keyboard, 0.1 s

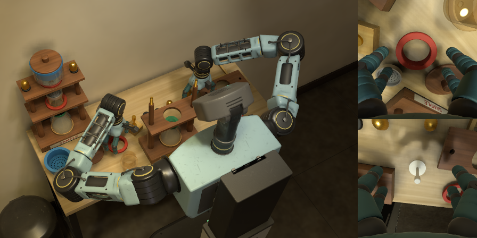R 162 1565 1163, 0 100 0, 77 0 64, 102, tips 18 -59 131, 19 59 131, -19 59 131, -19 -59 131. L -147 1619 981, 1 100 -1, -35 -1 -94, 84, tips 18 50 131, 19 -50 131, -19 -50 131, -19 50 131. Camera 1671, 5 83 56, 100 -6 0

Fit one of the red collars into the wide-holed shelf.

L> f4
